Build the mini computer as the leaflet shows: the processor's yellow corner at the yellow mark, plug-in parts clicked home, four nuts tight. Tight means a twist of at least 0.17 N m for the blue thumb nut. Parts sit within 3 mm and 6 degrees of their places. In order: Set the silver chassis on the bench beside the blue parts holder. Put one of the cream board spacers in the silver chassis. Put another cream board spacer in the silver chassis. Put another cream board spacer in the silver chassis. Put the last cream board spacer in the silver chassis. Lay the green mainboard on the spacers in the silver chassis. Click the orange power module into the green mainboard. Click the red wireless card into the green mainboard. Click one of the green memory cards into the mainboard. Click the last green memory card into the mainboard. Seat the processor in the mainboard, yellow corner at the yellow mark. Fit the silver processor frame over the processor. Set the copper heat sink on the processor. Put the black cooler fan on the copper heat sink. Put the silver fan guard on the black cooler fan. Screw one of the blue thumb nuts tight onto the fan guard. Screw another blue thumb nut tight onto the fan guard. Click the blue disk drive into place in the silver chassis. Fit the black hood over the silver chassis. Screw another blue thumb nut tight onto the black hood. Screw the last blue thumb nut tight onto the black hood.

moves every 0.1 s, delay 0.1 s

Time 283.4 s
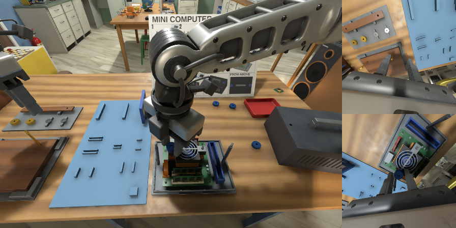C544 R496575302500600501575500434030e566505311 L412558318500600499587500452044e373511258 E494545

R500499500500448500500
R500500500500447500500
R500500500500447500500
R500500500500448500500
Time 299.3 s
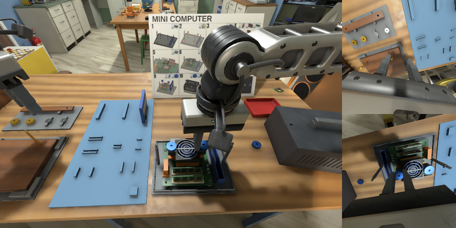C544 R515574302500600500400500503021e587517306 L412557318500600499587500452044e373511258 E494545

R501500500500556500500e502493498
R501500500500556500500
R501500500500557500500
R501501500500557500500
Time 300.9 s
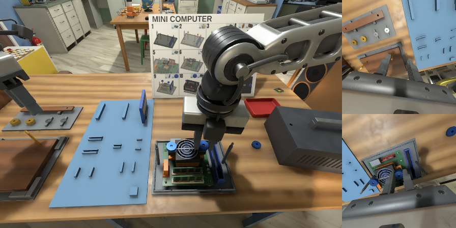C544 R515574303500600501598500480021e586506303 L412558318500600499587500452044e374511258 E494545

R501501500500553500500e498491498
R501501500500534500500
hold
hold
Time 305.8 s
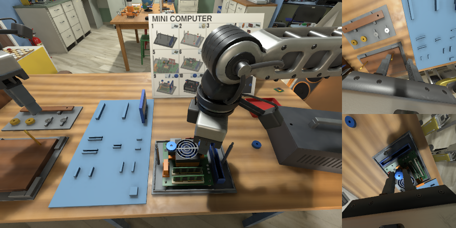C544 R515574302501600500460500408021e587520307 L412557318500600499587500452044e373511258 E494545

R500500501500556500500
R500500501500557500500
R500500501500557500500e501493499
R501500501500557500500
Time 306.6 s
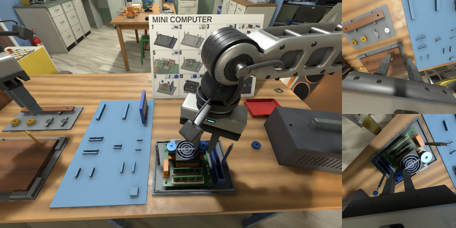C544 R515574302499600499412500548021e587517306 L412558318500600499587500452044e373512258 E494545

R502500501500557500500e501492497
R502500501500557499500
R502500500500557499500
R502500500500556499500
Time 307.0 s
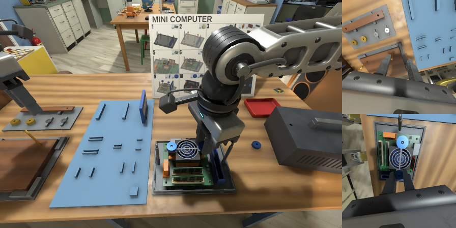C544 R515574303499600500477500597021e587514305 L412558318500600499587500452044e374511258 E494545

R502500500500556500500
R502500500500557500500e499490497
R502500499500557499500
R502500499499557499500
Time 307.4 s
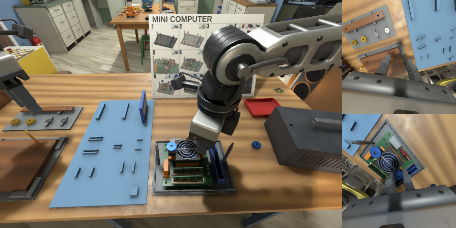C544 R515574303499600501556500583021e587511304 L412558318500600499587500452044e374511258 E494545

R502500499499557500500
R502500499499556500500
R502500499500556500500e498490497
R501500499500557500500
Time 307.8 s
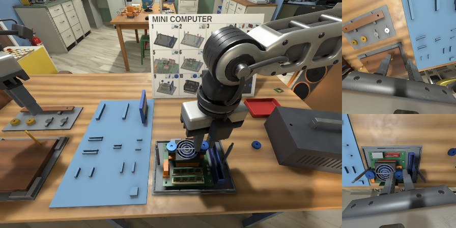C544 R515574303499600501599501514021e587509304 L412558318500600499587500452044e374511258 E494545

R501500499499557500500
R501500499499557500500
R501500499499544500500
R501500499500522500500
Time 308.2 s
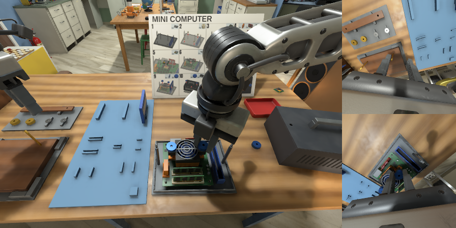C544 R515574303500600501577501436021e586505303 L412558318500600499587500452044e373511258 E494545

hold
hold
hold
R500500499500499499515
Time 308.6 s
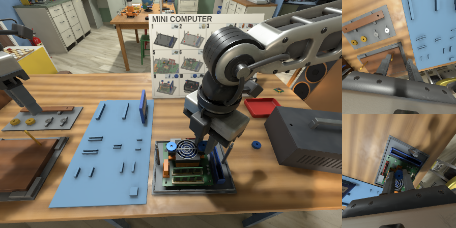C544 R515574303500600501562501422021e586504303 L412558318500600499587500452044e374511258 E494545

R500500499500499499509
R500500500500500500500
hold
R500500501500488500500e501500500
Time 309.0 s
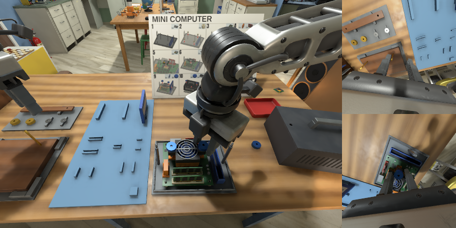C544 R515574302501600501563500422030e585504303 L412558318500600499587500452044e373511258 E494545

R500500500500467500500
R500500500500453500500
R500500500500448500500e502506501
R500500500500447500500
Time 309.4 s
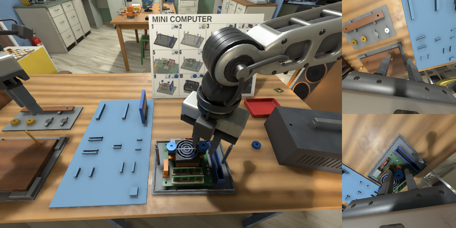C544 R515574303500600501588500453030e586506303 L412558318500600499587500452044e373511258 E494545

R500499500500447500500
R500500500500447500500
R500500500500447500500e501504501
R500500500500448500500
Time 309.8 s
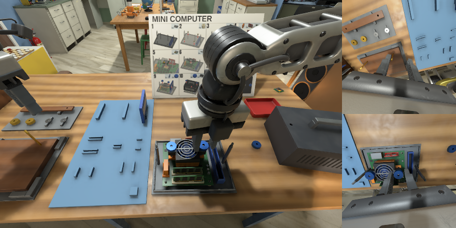C544 R515574303500600501596500529030e587509304 L412557318500600499587500452044e373511258 E494545

R500500500500448500500
R500501500500447500500
R500500500500447500500
R500500500500447500500e500504501
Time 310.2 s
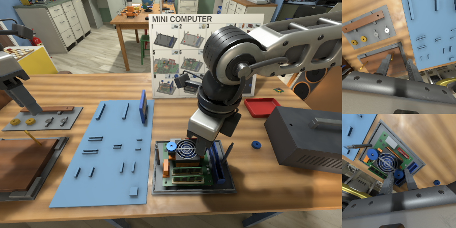C544 R515574303499600500548500588030e587512305 L412558318500600499587500452044e373511258 E494545

R500499500500447500500
R500500500500447500500
R500500500500448500500
R500500500500448500500e500504501
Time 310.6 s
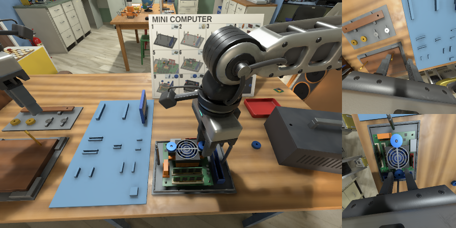C544 R515574302499600500473500596030e587514305 L412558318500600499587500452044e373511258 E494545

R500500500500447500500
R500500500500447500500
R500500500500447500500
R500501500500447500500e499504501
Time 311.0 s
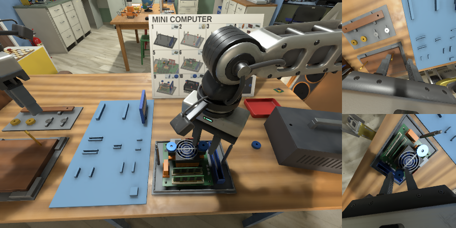C544 R515574302500600500413500550030e587517306 L412558318500600499587500452044e373512258 E494545

R500500500500447500500
R500500500500448499500
R500500500500448499500
R500500501500447500500e500502500
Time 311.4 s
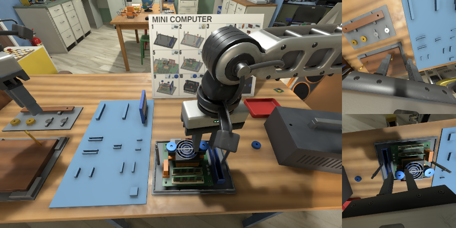C544 R515574302500600499403500474030e587519306 L412558318500600499587500452044e373512258 E494545

R501500500500447500500
R501500500500447500500
R500500500500447500500
R499500500500459500500
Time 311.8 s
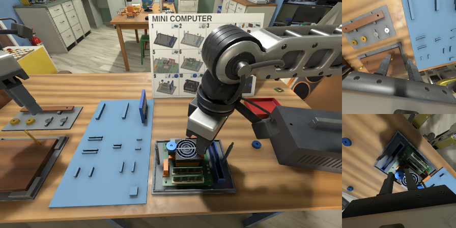C544 R515574302501600500449500414030e587520306 L412557318500600500587500452044e373511258 E494545

R499500500500480500500
R500500500
hold
R500500500500500500470
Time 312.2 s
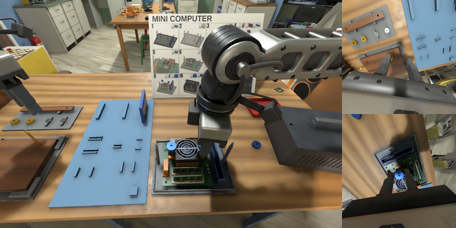C544 R515574303501600500484500401030e587522307 L412557318500600500587500452044e373511258 E494545

hold
R500500500
hold
R500500500500513500500e500494499
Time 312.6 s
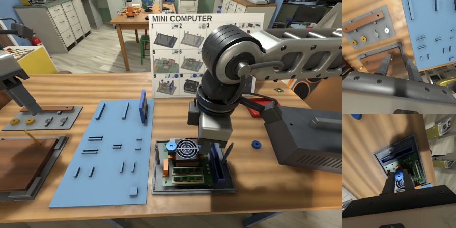C544 R515574302501600500484500401021e587522307 L412557318500600499587500452044e373511258 E494545

R500500500500535500500
R500500500500551500500
R500500500500556500500
R500500500500556500500
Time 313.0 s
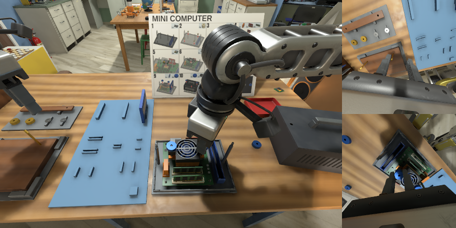C544 R515574302501600500436500423021e587520306 L412557318500600499587500452044e374511258 E494545

R500500500500557500500e501493499
R501500501500557500500
R501500501500557500500
R501500501500557500500
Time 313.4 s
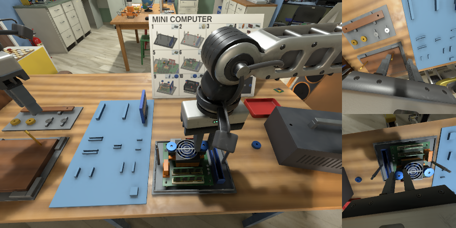C544 R515574302500600499400500496021e587518306 L412558318500600499587500452044e374511258 E494545

R501500501500557500500e501493498
R501500501500557500500
R502500501500557500500
R502500501500557500500
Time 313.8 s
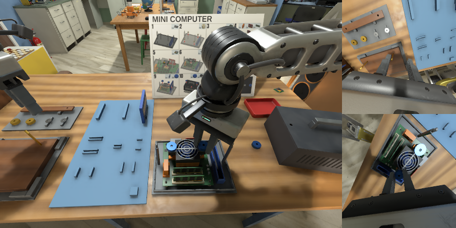C544 R515574302499600499430500571021e587516306 L412558318500600499587500452044e374511258 E494545

R502500501500557499500e501491498
R502500501500557499500
R502500500500557499500
R502500500500557499500
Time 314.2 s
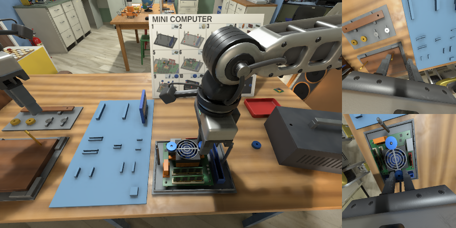C544 R515574303499600500506500600021e587513305 L412558318500600500587500452044e374511258 E494545

R502499500499557499500e500492498
R502499500499557500500
R502500499500557500500
R502500499500557499500e499492499
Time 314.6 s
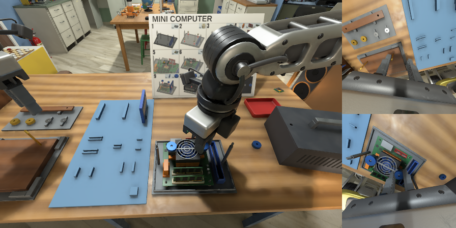C544 R515574303499600501578501562021e587511304 L412558318500600499587500452044e374511258 E494545

R501500499499556499500
R501500499499557500500e498489497
R501500499500557500500
R501500499500557500500
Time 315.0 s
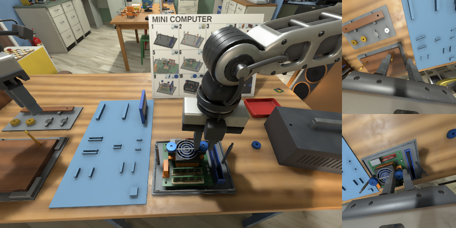C544 R515574303500600501599501483021e586507304 L412558318500600499587500452044e373511258 E494545

R501500499499557500500
R501500499499544500500
R501500499500522500500
hold
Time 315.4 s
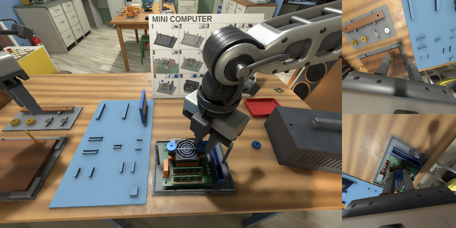C544 R515574303500600501565501424021e586504303 L412558318500600499587500452044e373511258 E494545

hold
hold
R500500499500499500515
R500500499500499500509
hold
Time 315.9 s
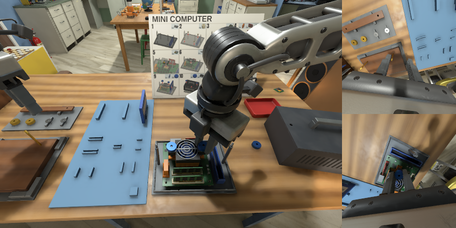C544 R515574303500600501563500422026e586504303 L412558318500600499587500452044e373511258 E494545

R500500500500500500500
R500500501500489500500
R500500501500468500500
R500500500500452500500e501504501
